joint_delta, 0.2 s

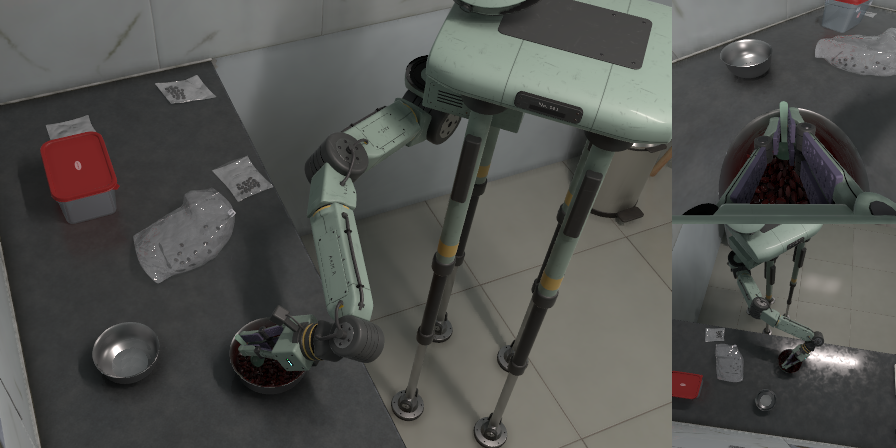R joints -69 109 -113 60 72 -110 -61, 348 651 71, 81 0 -59, 0 -100 0, 8. Torso joints 581. Camera -44 1352 1325, 22 -62 -75, -93 -38 4

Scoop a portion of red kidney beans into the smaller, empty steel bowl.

R482488488497486492514498
